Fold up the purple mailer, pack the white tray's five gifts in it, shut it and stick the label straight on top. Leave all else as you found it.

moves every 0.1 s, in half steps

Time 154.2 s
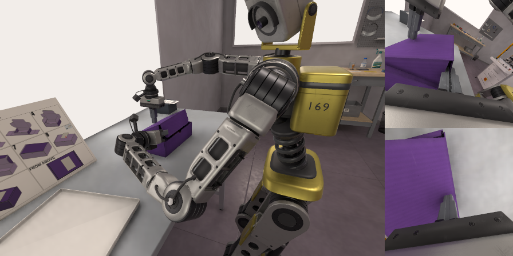C523 R449588472500600500410500543000e519521483 L468584436548520586587475457002e490584337

R502504501500502500500 L500506500502500505500
R504504500500504500500 L501514498503502508500
R504504500e503494503 L501518498503502508500
R506500500500502500500e504490506 L500516500502502505500
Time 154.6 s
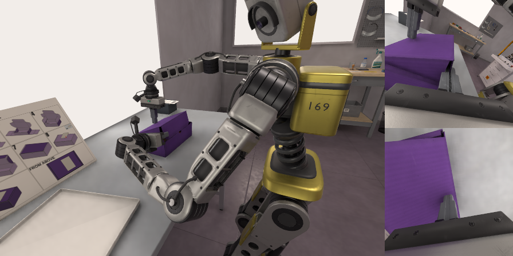C523 R449588472500600500411500545000e519520484 L468587435548520585587480455002e491584337

R509486499e505484508 L500510500
R513468494 L500504500499500502500
R535458481 L500502500
R562456468
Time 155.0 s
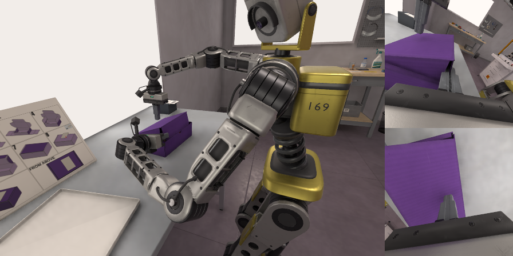C523 R455581469500600500411500545000e522515488 L468588435548520585587481455002e491585337

R576456463e543444544
R577462461e540448535
R562486468
R540510479
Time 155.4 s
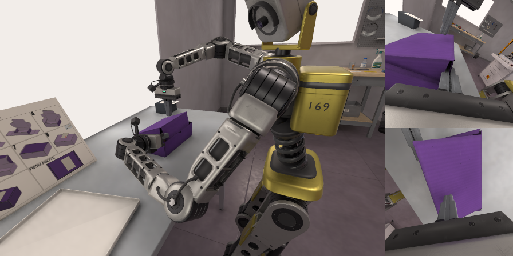C523 R470576462499600500411499545000e531505496 L468588435548520585587481455002e491584337

R519514490
hold
hold
hold
R503502499500502500500 L500502500499500502515
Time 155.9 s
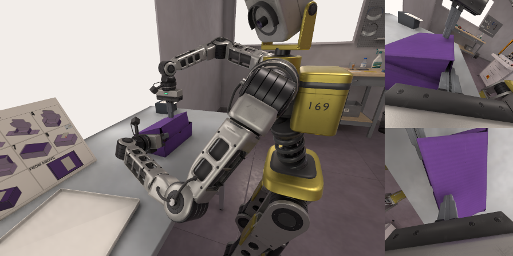C523 R471577461500600500411500546000e532505497 L468588435548520585587481455002e491584337

L499500497499500502507
R502502501500502500500 L492498488
L486494475
L482492469
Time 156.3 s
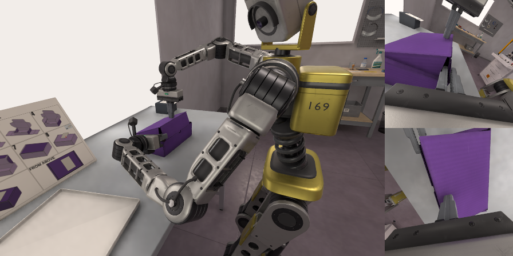C523 R472578461500600500412500547000e532505497 L466587432548521585587481455008e491584336

R501502498 L482492469
R503514497 L487490478497500501500
R508526497 L491488484492500505500
R508536495 L490480481486500509500
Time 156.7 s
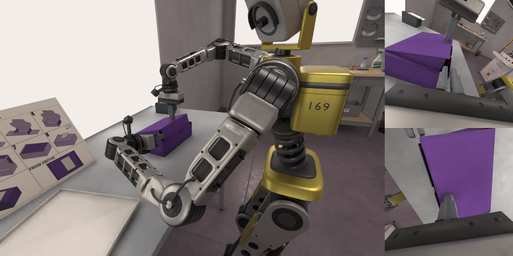C523 R473581460500600500412500547000e532506497 L463585427548526584588482456008e490582332

R508540497 L485474477479500511500
R505540498e494512498 L482478486473500513500
R505540498 L480488501470500516500
R503534499 L478496513467500519500
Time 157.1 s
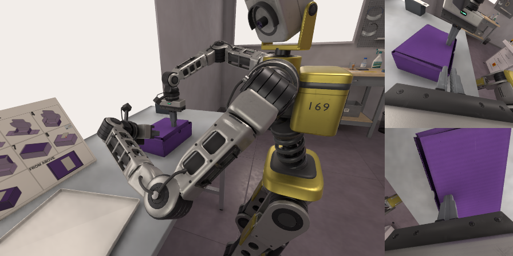C523 R474589459500600500412500547000e531509497 L459581425543547577590483460008e483575330

R502528501 L478500517464500520503
R500516500 L476500517464500520503
L472496513464500520503
L469490507464500520496
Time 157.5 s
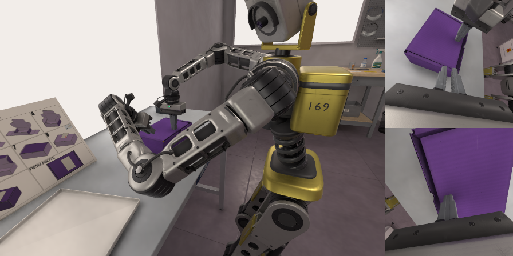C523 R474592459500600500412500547000e530511497 L454580428534572560592487464008e474566338

L470486506463498522488
L467482502463498522500
L464478499464500520500
L464472494465500519500
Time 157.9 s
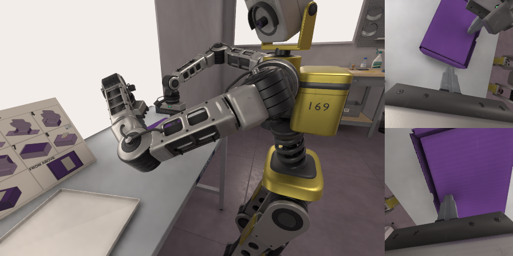C523 R474592459500600500412500547000e530511497 L446576428521590538594492468000e467555347

L466468493467500519500
L474474496473500515500e483446532
L482482497481500510500e488456519
L490490498492500505500
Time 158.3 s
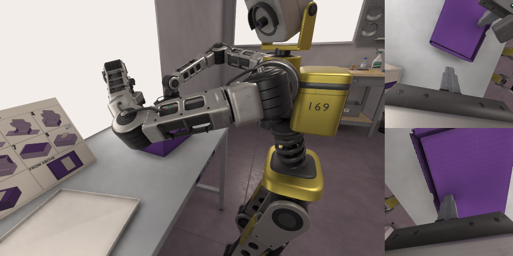C523 R474592459500600500412500547000e530511497 L441571427512597521595496469000e463544354

hold
hold
R503476508502502505514
R508450518506504511510
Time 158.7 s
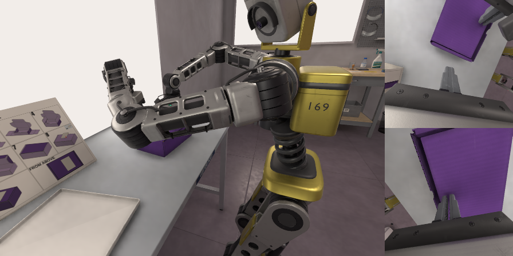C523 R474588461497600501412497548014e531510498 L441571427511597521595496469000e463543355

R511440543511504517500
R512446569513504522503e557454535
R509466598515506523500e567466543 L500500500
R508488619517506524504e570486546
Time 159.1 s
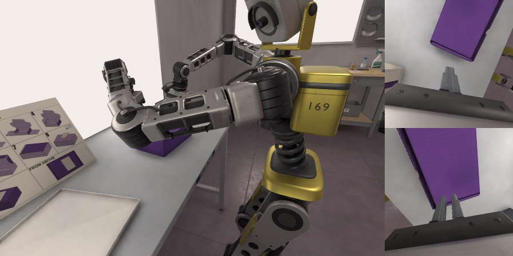C523 R477579478481597512416478550017e543501506 L441570427511597521595496469000e463543355

R509500626517506524500
R509500626517506524503
R509498626518506524500e577538549
R509498628518506524504e579546545
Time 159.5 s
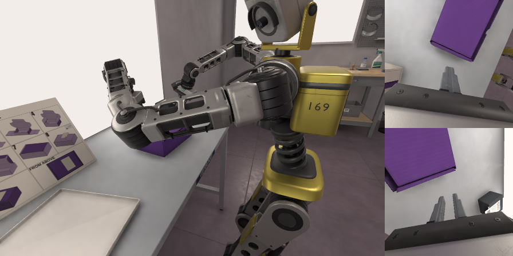C523 R479579505464590525424456549024e559505516 L441571427511597521595496469000e463543355

R510498628517506524500
R509496626517506524504e571542527
R509498626518506526500
R509498626518506526503
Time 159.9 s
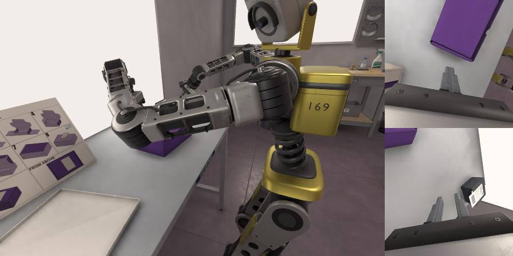C523 R481578533450578538437437545031e575514523 L441571427511597521595496469000e463543355

R509496626518506524500
R509494626518506524503
R510494624517506524500
R510496618517504524500e521516502
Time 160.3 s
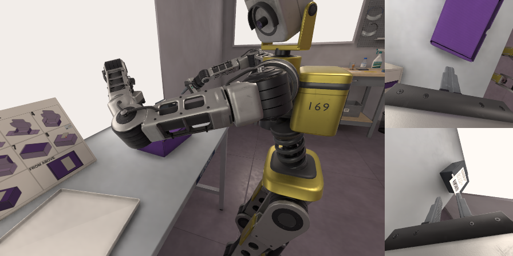C523 R483577561439562549451422538034e584520524 L441571427511597521595496469000e463543355

R510496592512504520500
R507496560508502514500
R502498529
R499500508501502503505
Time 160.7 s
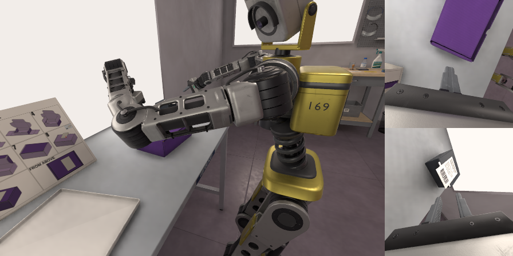C523 R484577572435555553458416535035e585522524 L441571427511597521595496469000e463543355

R498500499
R499500497500500500497
hold
hold
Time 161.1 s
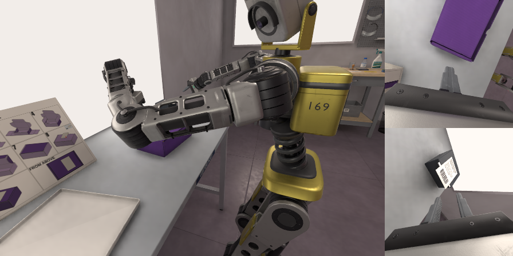C523 R484577572435555553458416535036e585522524 L441571427511597521595496469000e463543355

R496506500505500504500
R489514500509498510497
R481524499512496518507
R477532500518494524500
